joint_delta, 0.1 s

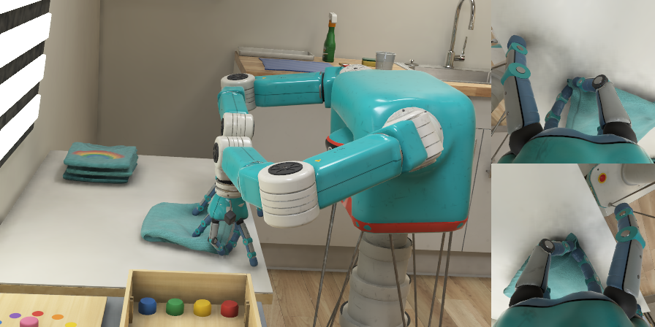R joints 83 29 -78 106 80 -86 -8, 378 -36 752, 0 -1 -100, -21 98 -1, 0, tips 0 -7 120, 76 0 121, 0 5 119, -85 0 118. L joints 67 54 -67 120 -103 89 124, 393 187 750, 1 0 -100, 69 72 0, 1, tips 0 8 120, 82 0 119, 0 -7 118, -87 0 116. Torso joints 311. Base. Camera 447 1573 1343, -6 -96 -28, -100 4 8

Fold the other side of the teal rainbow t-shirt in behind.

R499498499500501500501500t500522482i500500500m500472474r500500500 L500499499498501502500499t500478482i497500501m500528476r504500503 B500500500
